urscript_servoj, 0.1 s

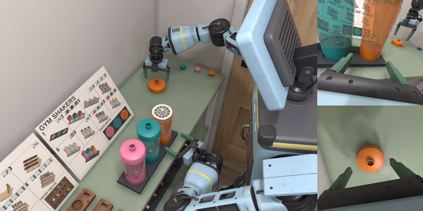R joints 96 51 -110 63 -81 71 -77, 528 -472 74, 0 0 -100, -100 5 0, 110. L joints 67 11 -119 109 -33 -78 -74, 360 -90 51, 82 -52 -23, -53 -85 0, 96. Torso joints 515. Base. Camera 281 651 1106, 14 -66 -74, -98 -20 0
servoj([1.6832, 0.8969, -1.9178, 1.1022, -1.4187, 1.2359, -1.3356]) # right
rq_move(0) # right
servoj([1.1657, 0.1894, -2.0780, 1.9052, -0.5695, -1.3625, -1.2936]) # left
rq_move(32) # left
set_torso([0.515])
set_base([0.000, 0.000, 0.0000])

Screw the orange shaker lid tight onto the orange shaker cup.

servoj([1.6682, 0.8971, -1.9190, 1.1038, -1.4215, 1.2198, -1.3321]) # right
servoj([1.1686, 0.1692, -2.0633, 1.8487, -0.5560, -1.3227, -1.2811]) # left
set_base([0.000, 0.000, 0.0003])
